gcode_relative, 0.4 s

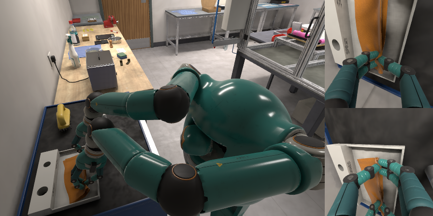R 475 -287 31, 40 -8 -91, -89 18 -41, 0, tips 0 -6 144, 12 7 145, -12 6 146. L 506 -147 31, 40 -8 -91, -89 18 -41, 0, tips 0 7 143, 12 -8 145, -12 -8 145. Base. Camera 472 309 619, -42 -69 -60, -85 53 -1

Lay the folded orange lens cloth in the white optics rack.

T1 G91 G1 X-0.3 Y0.7 Z-0.4 A0.1 B0.2 C0.0 S0.0
T2 G91 G1 X-0.4 Y0.7 Z-0.7 A-0.1 B0.3 C0.0 S0.6
